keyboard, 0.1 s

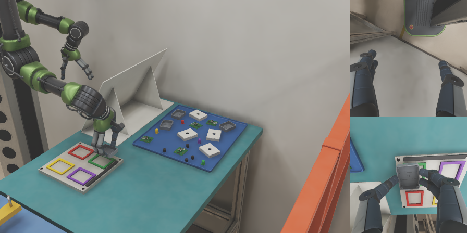R -233 763 1084, 0 100 1, -49 1 -87, 42, tips 0 -30 145, 12 29 146, -12 29 147. L -474 750 1666, 12 99 -2, -97 12 19, 126, tips 0 75 145, 12 -74 147, -12 -74 147. Base. Camera 1695, 0 50 86, 100 -1 0

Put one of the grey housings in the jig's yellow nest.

R> a25 f1 s5 x15
